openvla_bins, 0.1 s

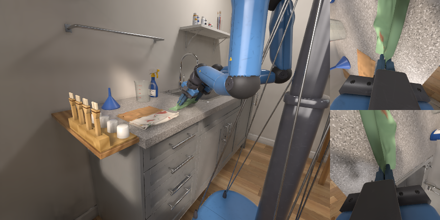R 211 -80 1042, -42 68 60, -62 -70 36, 7. L 93 -44 913, -41 69 60, 62 69 -37, 7. Base. Camera 1199, 1 -95 -31

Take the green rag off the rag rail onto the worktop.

132 132 126 130 127 130 13 131 132 126 130 127 130 15 128 128 128
